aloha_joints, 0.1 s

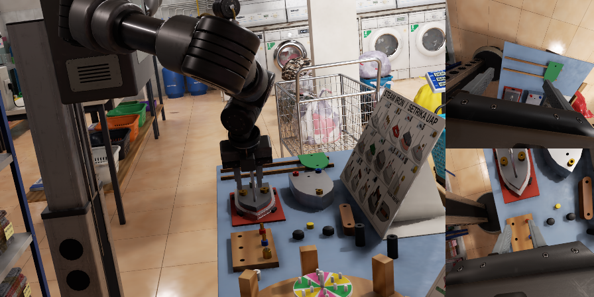R joints 76 49 -110 127 -45 -18 -114, 358 -189 153, 1 42 -91, 100 -1 0, 36. L joints 124 65 -124 136 -78 8 68, 361 401 328, -1 0 -100, 100 0 -1, 103. Torso joints 882. Base. Camera 329 -1345 582, -2 96 -28, 99 -2 -12
[2.168, 1.133, -2.169, 2.373, -1.370, 0.139, 1.181, 0.94, 1.321, 0.862, -1.924, 2.222, -0.780, -0.311, -1.993, 0.32, 0.882, 0.000, 0.000, 0.000]

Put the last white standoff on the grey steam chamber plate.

[2.168, 1.131, -2.169, 2.374, -1.370, 0.139, 1.182, 0.94, 1.266, 1.001, -1.942, 2.145, -0.718, -0.238, -2.207, 0.32, 0.882, 0.000, 0.000, 0.000]
